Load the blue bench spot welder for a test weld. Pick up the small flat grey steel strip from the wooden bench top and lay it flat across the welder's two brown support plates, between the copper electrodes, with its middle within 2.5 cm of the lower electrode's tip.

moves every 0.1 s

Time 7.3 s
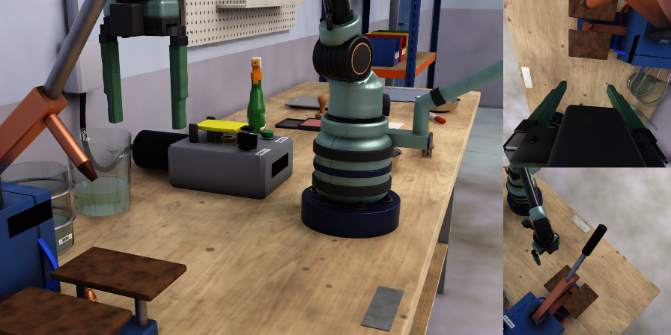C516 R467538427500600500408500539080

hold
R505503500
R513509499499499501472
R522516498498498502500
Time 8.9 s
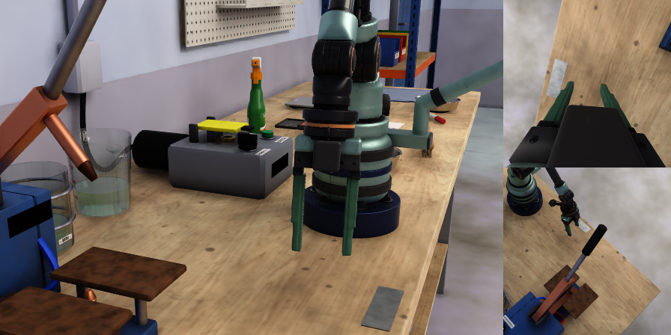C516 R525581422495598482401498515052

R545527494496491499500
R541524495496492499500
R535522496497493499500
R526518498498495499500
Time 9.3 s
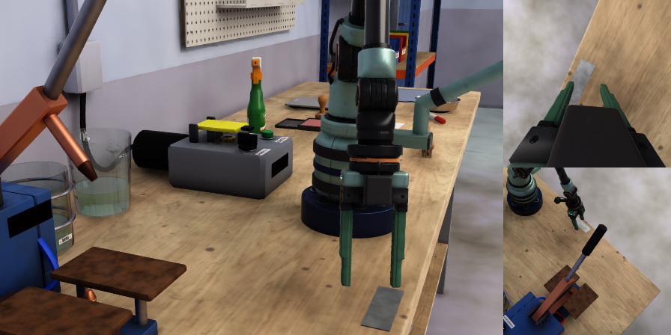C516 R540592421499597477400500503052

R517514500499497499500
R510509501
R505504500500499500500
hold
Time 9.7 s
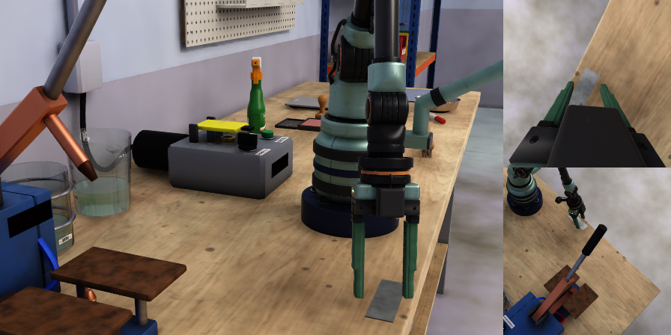C516 R543595421500597476400500501052

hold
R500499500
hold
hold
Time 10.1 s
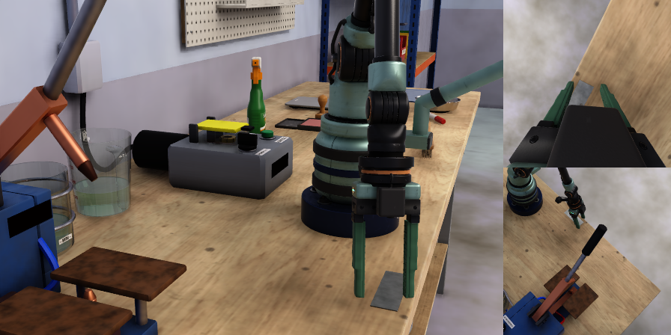C516 R543595421500597476400500501052

R501500503501503499494
R503500506503506498500
R504500510506509498500
R506500512508512497500
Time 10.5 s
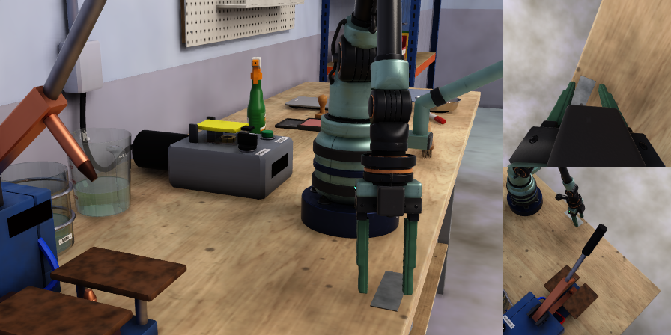C516 R545595424500598482401502512046

R507500514509514498500
R507501515509515498500
R506501513508513499500
R505501511507511500500
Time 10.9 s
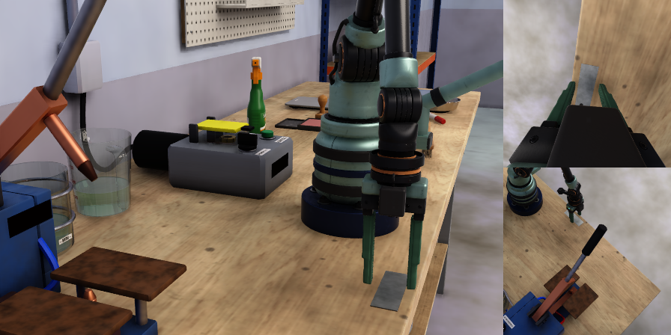C516 R547595430500600495405502532046

R504502508505508500500
R503502506504505500500
hold
hold
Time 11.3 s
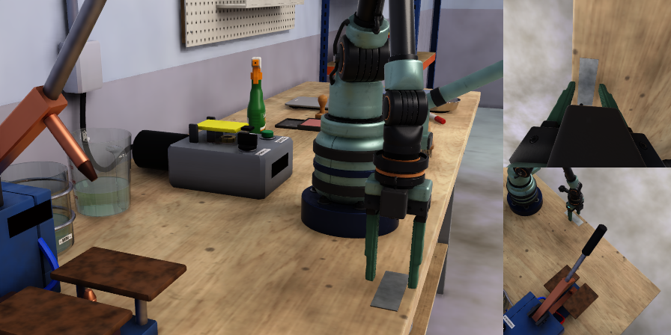C516 R549596433500600500408500538046

hold
R500501500
R500503500500501500500
R500505501
R500505501
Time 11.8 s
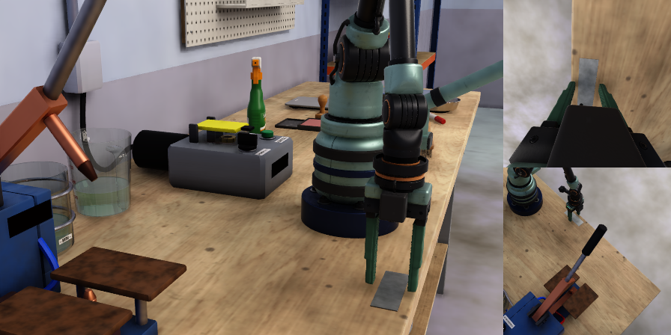C516 R549597433500600500408500539046

R500505501
R500505500
R500505500
R500506500
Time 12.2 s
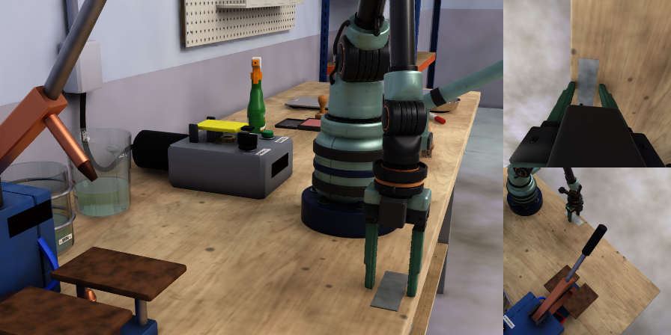C516 R549599433500600500408500539046

R500500500
hold
hold
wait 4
R500501499500500500460
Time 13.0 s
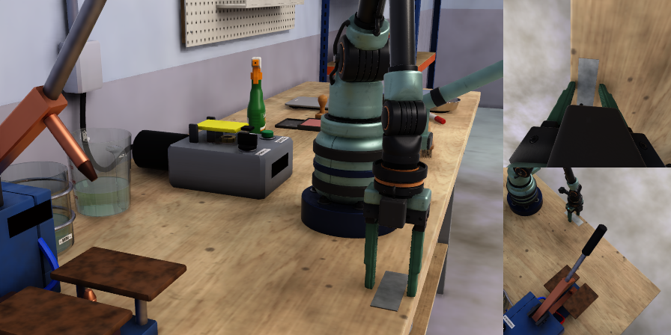C516 R549599433500600500408500539046

R500501499500500500460
R500501499500501500460
R500501500500501500460
R500500500
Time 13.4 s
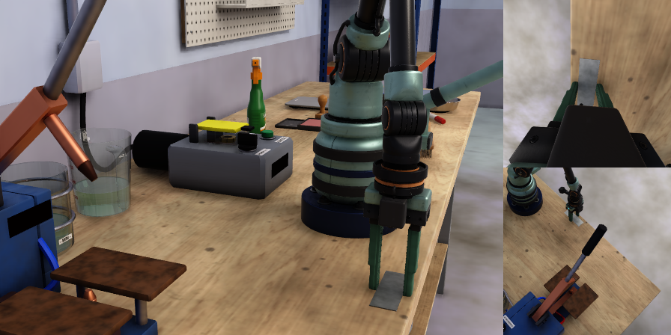C516 R549599433500600500408500540035

R500497500
R498492500
R493487498
R489485496
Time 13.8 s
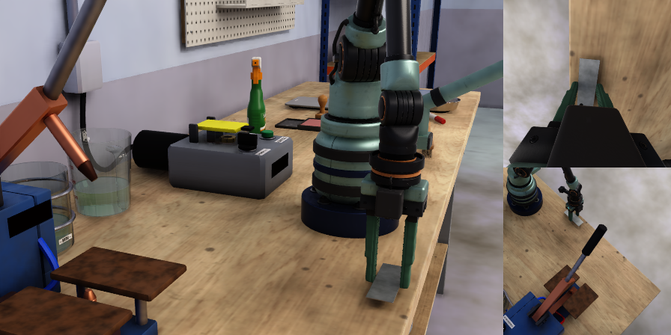C516 R546595432500600500408500540035

R486486494
R484490494
R490495496
R497498499
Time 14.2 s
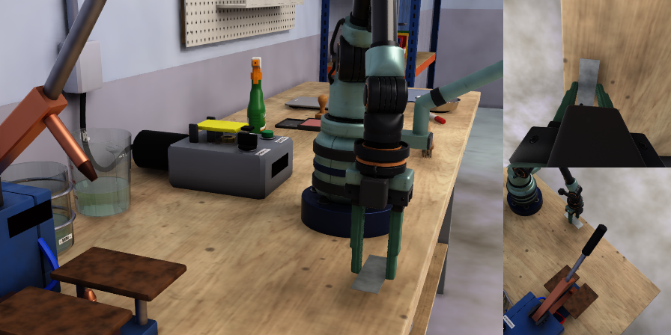C516 R541591430500600500408500540035

hold
hold
R493497497499502500500
R483494493497505500500
R473490488494507501500
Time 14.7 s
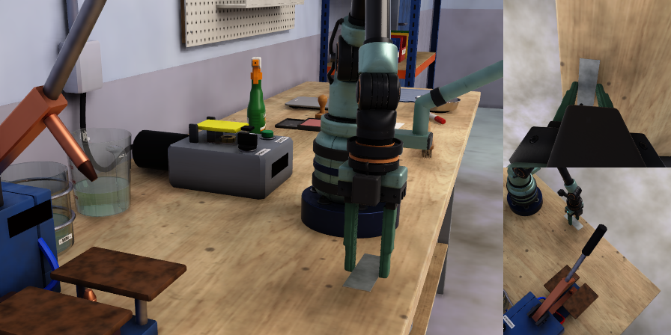C516 R538590429500600498410501543035

R464487485492508502500
R457485483490508503500
R454484483489508504500
R451484483488507505500
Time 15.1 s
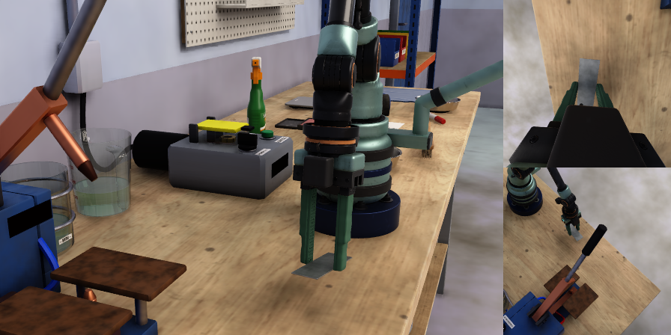C516 R521583421495599484416505554035

R450483484489506506500
R450483484490505507500
R449483483490504508500
R449484483491504508500
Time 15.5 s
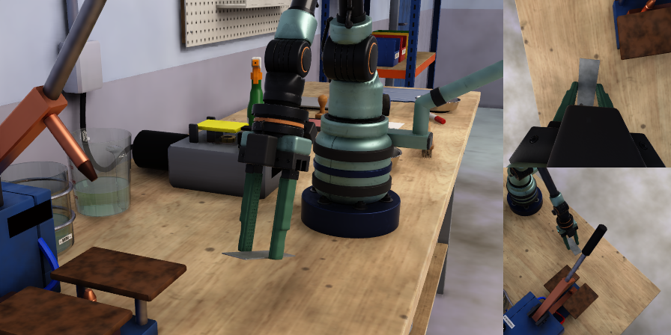C516 R500576413484594469420506559035

R449485483492504508500
R449485482492503508500
R450486482493503508500
R451488482494502508500
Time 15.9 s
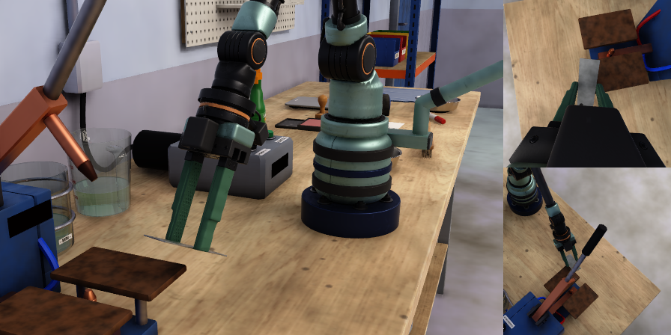C516 R478569405472587460422504563035

R451489481495502508500
R456493483495502507500
R462497485496502506500
R472502490
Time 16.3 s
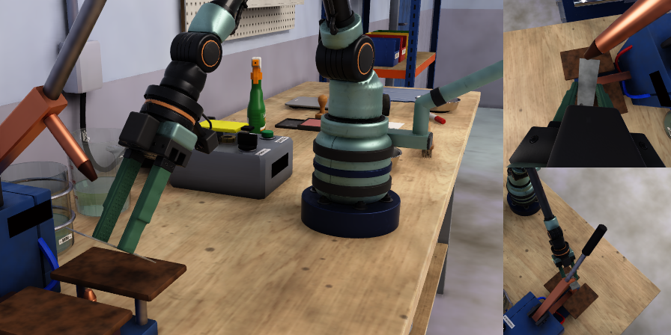C516 R459566398463581455424501565035

R482506494499501502500
R490508498
R497509500
R500509500
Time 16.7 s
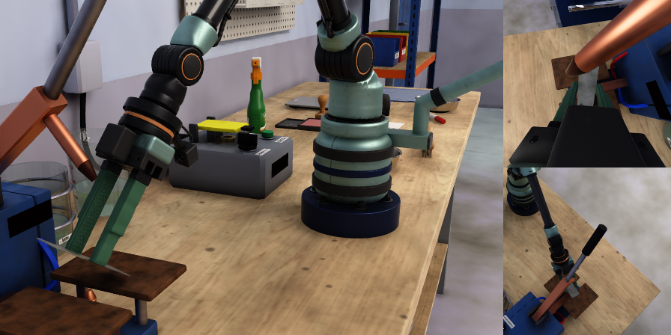C516 R454569396461580455424500565035

R501509500
R501509500
R501509500
R500509500
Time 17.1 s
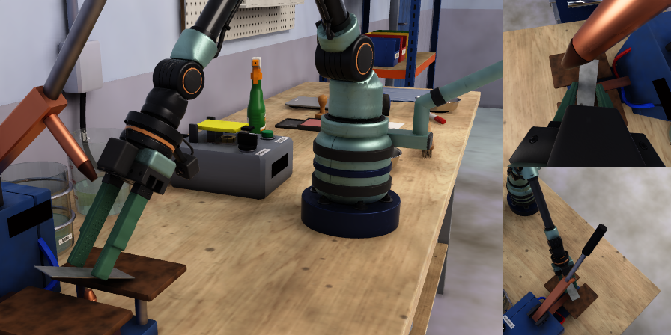C516 R454573396461580455424500565035

R500508500
R500508500
R501509500
R500507500
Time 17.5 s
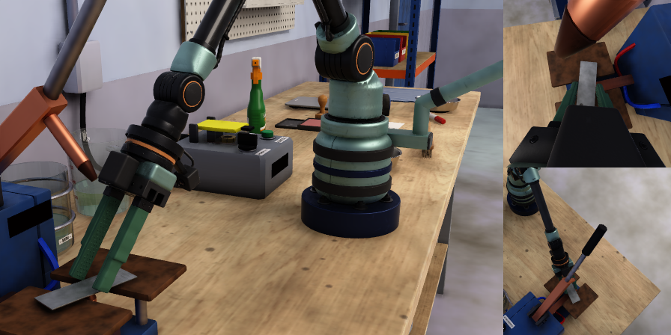C516 R454577396461580455424500565035

R500505500
R500504501500500500500
hold
hold
